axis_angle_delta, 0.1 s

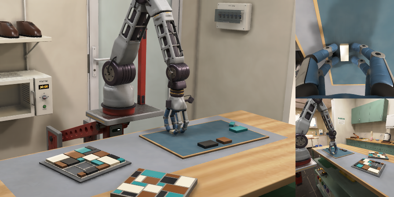R 658 50 26, 0 0 -100, 100 -5 0, 31, tips 18 -24 147, 18 24 147, -18 23 147, -18 -23 147. Camera 1945 -1087 570, -77 59 -23, 60 80 2

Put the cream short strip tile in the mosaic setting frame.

position: 0.0 0.0 0.0; gripper: 2.3; thumb: 0.0 0.5 0.0; index: 0.0 -0.5 0.0; middle: 0.0 -0.5 0.0; ring: 0.0 0.5 0.0
